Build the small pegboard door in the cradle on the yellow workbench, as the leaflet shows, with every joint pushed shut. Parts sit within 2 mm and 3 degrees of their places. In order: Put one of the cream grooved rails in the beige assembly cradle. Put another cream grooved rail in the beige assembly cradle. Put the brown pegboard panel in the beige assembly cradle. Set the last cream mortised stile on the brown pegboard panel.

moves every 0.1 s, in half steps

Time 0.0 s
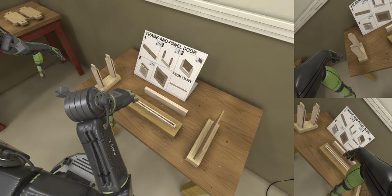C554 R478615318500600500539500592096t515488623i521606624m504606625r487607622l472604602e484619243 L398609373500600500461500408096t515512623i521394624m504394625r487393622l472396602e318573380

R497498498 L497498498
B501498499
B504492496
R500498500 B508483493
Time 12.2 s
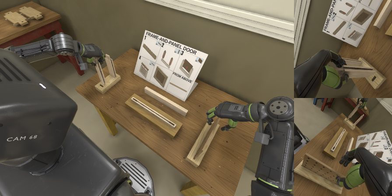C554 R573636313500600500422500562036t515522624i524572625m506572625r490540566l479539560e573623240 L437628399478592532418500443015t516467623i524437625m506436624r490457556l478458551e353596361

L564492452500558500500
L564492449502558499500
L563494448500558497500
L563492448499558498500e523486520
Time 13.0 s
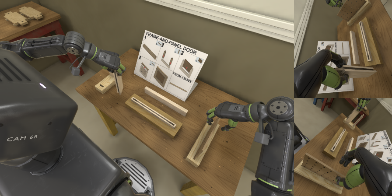C554 R573637313500600500422500562036t515522624i524572625m506572625r490540566l479539560e573623240 L466626379511592538404500526015t516467623i524437625m506436624r490457556l478458551e364591371

L560494453500558500500
L563494453500556500500
L564494455499556498500
L564494455499558498500
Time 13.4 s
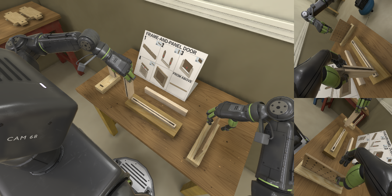C554 R573636313500600500422500562036t515522624i524572625m506572625r490540566l479539560e573623240 L481625369525592529423500564015t516467623i524437625m506436624r490457556l478458551e378590379

L565494457500558497500e588494530
L564494455502558499500e592496527
L563494453500558500500e601502522
R498496497 L565494454500558500500e608506517
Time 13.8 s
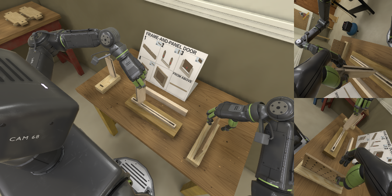C554 R573637313500600499422500562036t515522624i524572625m506572625r490540566l479539560e573623240 L496624359535592516458501591015t516467623i524437625m506436624r490457556l478458551e398589385

L568494454500558497500e616506508
L567498455500558497500e617510500
L564502455500556500500e619512490
L564500455500556500500e619506480
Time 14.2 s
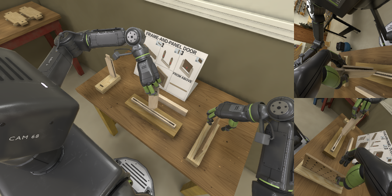C554 R573636313500600500422500562036t515522624i524572625m506572625r490540566l479539560e573623239 L511624349539592499500501600015t516467623i524437625m506436624r490457556l478458551e423591385

L564500455502558499500
L567498455502558499500
L569500456502556499500
L563502458502552499500
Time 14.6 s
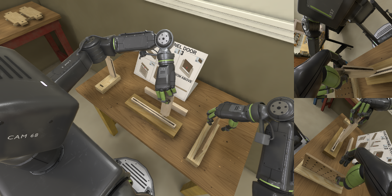C554 R573637313500600500422500562036t515522624i524572625m506572625r490540566l479539560e573623239 L526624339535592482542501591015t516466623i524437625m506436624r490457556l478458551e451592376

L551508465500546500500
L528520481500528500500e559500451
L507530492502510499500
L496520501
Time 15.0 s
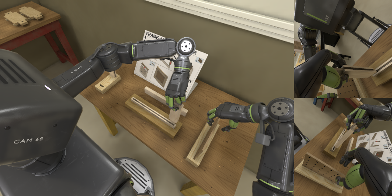C554 R573637313500600500422500562036t515522624i524572625m506572625r490540566l479539560e573624240 L534629333530592475562501578015t516466623i524437625m506436624r490457556l478458551e464593366

hold
L497498500
hold
hold
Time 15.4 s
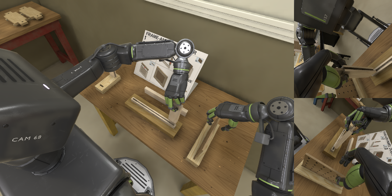C554 R573636313500600500422500562036t515522624i524572625m506572625r490540566l479539560e573623240 L534630333531592475562501579015t516466623i524437625m506436624r490457556l478458551e464593366

Lt502488497m500506498
hold
hold
L494498499
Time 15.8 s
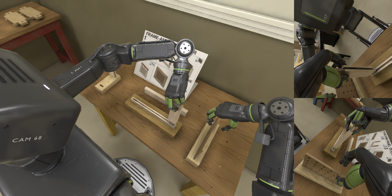C554 R573636313500600500422500562036t515522624i524572625m506572625r490540566l479539560e573623240 L534630333531592475562501579015t516467624i524437625m507436624r490457556l478458551e464593366

L493498501
hold
hold
hold
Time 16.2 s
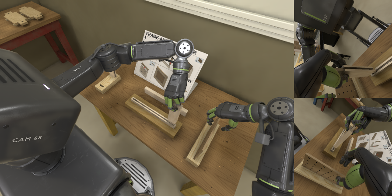C554 R573636313500600500422500562036t515522624i524572625m506572625r490540566l479539560e573623240 L533630334531592475562501579015t516467624i524437625m507436624r490457556l478458551e463593367

L497504500499500498500
L498508501498498497500
L498508501
L497506500
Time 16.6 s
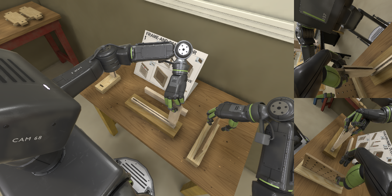C554 R573636313500600500422500562036t515522624i524572625m506572625r490540566l479539560e573623240 L534632334532591475561501579015t516467624i524437625m507436624r490457556l478458551e463595367

L497506500
L496506501
L496508501
L496508501
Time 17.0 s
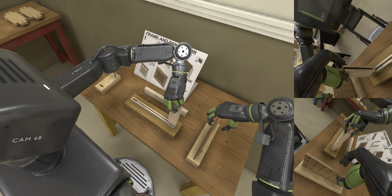C554 R573636313500600500422500562036t515522624i524572625m506572625r490540566l479539560e573623240 L533634334532591475561501579015t516467624i524437625m507436624r490457556l478458551e463596367

L494504499
L496500498
hold
hold
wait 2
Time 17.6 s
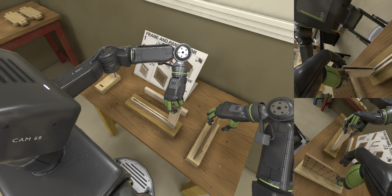C554 R573636313500600500422500562036t515522624i524572625m506572625r490540566l479539560e573623240 L533635334532591475561501579015t516467624i524437625m507436624r490457556l478458551e463597367

L496506501500498500500
L497514502497498500500
L498518501
L497516500
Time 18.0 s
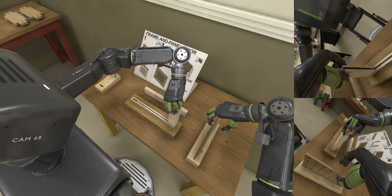C554 R573636313500600500422500562036t515522624i524572625m506572625r490540566l479539560e573623240 L534638334532591474560502580015t516467624i524437625m507436624r490457556l478458551e462599368

L497510500
hold
L497500500
hold
Lt501490497i499505499m499504498
Lt500497499i500502500m500501500
L496498501t500501500i500499500m500499500
